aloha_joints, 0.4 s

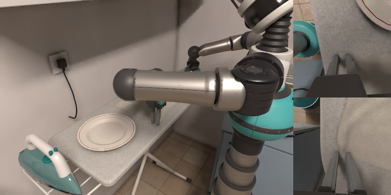R joints 76 72 -92 102 -98 75 -59, 373 -336 892, 2 0 -100, 100 0 2, 15. L joints 89 27 -109 106 82 -71 170, 371 43 892, 3 0 -100, 100 0 3, 15. Torso joints 277. Camera -26 641 1435, 52 -70 -50, -81 -58 -3
[1.558, 0.473, -1.898, 1.844, 1.435, -1.245, 2.969, 0.18, 1.323, 1.251, -1.604, 1.780, -1.716, 1.314, -1.025, 0.18, 0.277]

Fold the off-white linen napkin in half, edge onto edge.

[1.550, 0.465, -1.896, 1.806, 1.441, -1.242, 2.940, 0.06, 1.318, 1.224, -1.603, 1.733, -1.701, 1.314, -1.047, 0.06, 0.277]
